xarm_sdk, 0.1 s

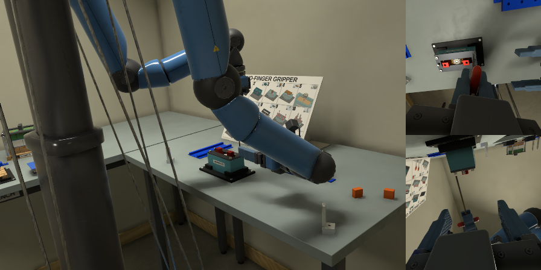R 355 -135 921, 22 98 0, -98 22 0, 80. L 412 -36 997, 0 0 -100, -47 -88 0, 16. Base. Camera -410 -699 1238, 68 68 -27, 68 -72 -10
right.set_servo_cartesian([355.2, -135.0, 920.8, 59.1, 89.8, 136.3])
right.set_gripper_position(726)
left.set_servo_cartesian([411.7, -36.0, 996.9, 180.0, 0.0, -28.3])
left.set_gripper_position(141)
base.move(0.0, 0.0, 0.0)

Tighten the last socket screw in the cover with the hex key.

right.set_servo_cartesian([355.0, -134.9, 921.0, 60.3, 89.9, 137.5])
left.set_servo_cartesian([411.9, -36.1, 997.0, 179.7, -0.1, -3.8])
left.set_gripper_position(79)
